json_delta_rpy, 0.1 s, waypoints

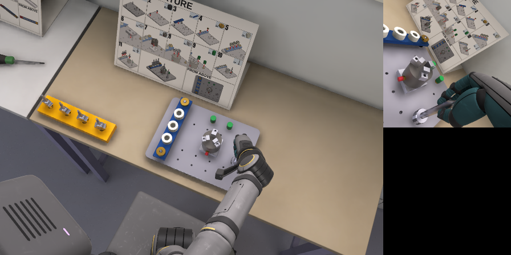R 370 -38 106, 0 0 -100, 91 42 0, 1, tips 9 31 103, 19 45 105, 3 44 106. Base. Camera 9 -63 1126, 34 16 -93, 44 -90 1

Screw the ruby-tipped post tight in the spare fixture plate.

{"arm": {"position": {"x": 0.9, "y": -0.7, "z": 0.9}, "rotation": {"roll": 0.0, "pitch": -0.1, "yaw": -22.5}, "grip": 0.00, "thumb": {"thumb_x": 9.9, "thumb_y": 13.8, "thumb_z": -4.9}, "index": {"index_x": -2.1, "index_y": -10.2, "index_z": -4.6}, "middle": {"middle_x": -0.1, "middle_y": -4.5, "middle_z": -1.9}}, "base": {"forward": 0.0, "left": -0.3, "turn_left": 0.0}}
